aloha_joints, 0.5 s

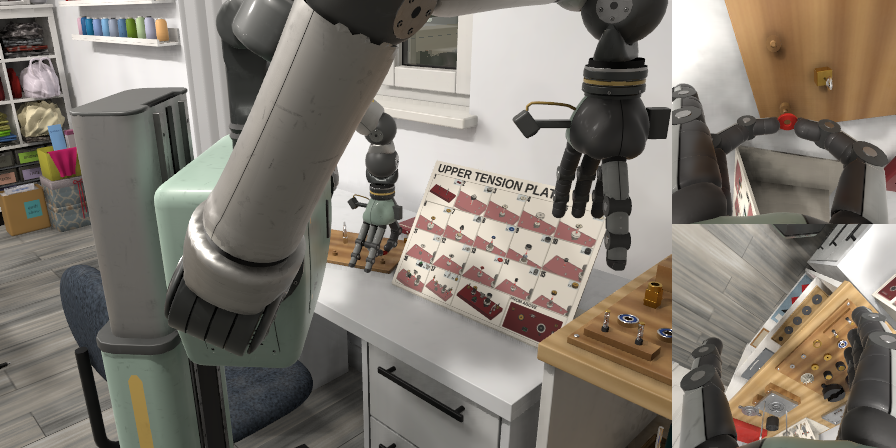R joints 155 18 -123 94 -84 59 60, 467 -131 376, 0 0 -100, 0 100 0, 126, tips 0 -75 145, 23 74 147, 0 74 147, -23 74 147. L joints 24 133 -65 129 -42 12 -23, 198 564 36, 0 0 -100, 57 82 0, 13, tips 0 19 129, 23 -89 140, 0 -12 130, -23 -88 141. Torso joints 565. Base. Camera 260 -788 629, -12 93 -35, 99 11 -4
[0.413, 2.324, -1.128, 2.249, -0.729, 0.215, -0.399, 0.10, 0.000, 0.019, 0.129, 0.023, -0.089, 0.140, 0.000, -0.012, 0.130, -0.023, -0.088, 0.141, 2.699, 0.316, -2.151, 1.635, -1.463, 1.030, 1.045, 1.00, 0.000, -0.075, 0.145, 0.023, 0.074, 0.147, 0.000, 0.074, 0.147, -0.023, 0.074, 0.147, 0.565, 0.000, 0.000, 0.000]

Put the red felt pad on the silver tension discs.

[0.403, 2.389, -1.035, 2.159, -0.791, 0.376, -0.399, 0.00, 0.000, 0.017, 0.128, 0.023, -0.091, 0.139, 0.000, -0.007, 0.128, -0.023, -0.087, 0.141, 2.698, 0.313, -2.151, 1.633, -1.464, 1.030, 1.044, 1.00, 0.000, -0.075, 0.145, 0.023, 0.074, 0.147, 0.000, 0.074, 0.147, -0.023, 0.074, 0.147, 0.565, 0.000, 0.000, 0.000]
